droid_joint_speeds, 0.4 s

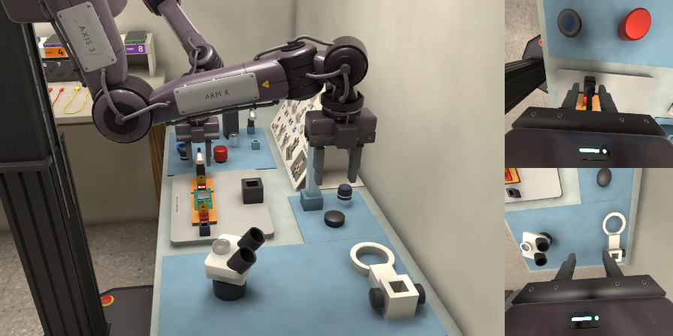R joints 11 4 2 94 16 -105 72, 501 -280 237, 0 0 -100, 100 0 0, 50. L joints 26 41 -81 99 -53 -49 37, 259 133 61, 0 0 -100, 100 1 0, 36. Torso joints 887. Base. Camera 269 -968 655, 10 86 -49, 99 -12 -1

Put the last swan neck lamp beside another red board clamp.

[0.00, 0.00, 0.00, 0.00, 0.00, 0.00, 0.00, 0.54, 0.02, 0.06, 0.16, 0.28, -0.43, -0.06, 0.35, 0.67, 0.000, 0.000, 0.000, 0.000]
